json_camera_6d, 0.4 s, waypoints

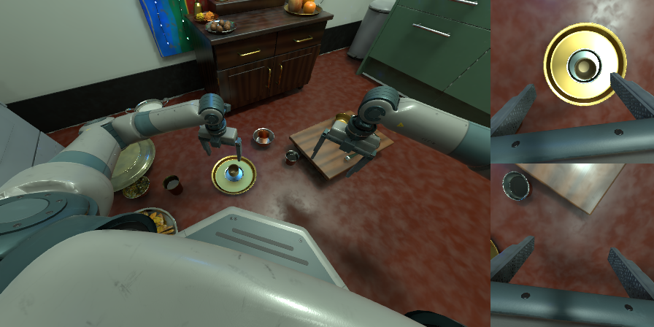R 322 2 614, -1 56 83, 80 50 -33, 125. L -92 -36 710, 3 47 88, 97 19 -13, 126. Camera 739, 0 -56 -83
{"right": {"position": [0.322, 0.002, 0.614], "rotation": [0.599, -0.663, 0.449, 0.800, 0.501, -0.330], "gripper": 0.125}, "left": {"position": [-0.092, -0.036, 0.710], "rotation": [0.225, -0.861, 0.457, 0.974, 0.186, -0.130], "gripper": 0.126}}

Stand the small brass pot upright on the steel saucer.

{"right": {"position": [0.322, 0.002, 0.614], "rotation": [0.599, -0.663, 0.448, 0.800, 0.500, -0.330], "gripper": 0.125}, "left": {"position": [-0.145, -0.062, 0.674], "rotation": [0.270, -0.815, 0.513, 0.963, 0.221, -0.155], "gripper": 0.125}}
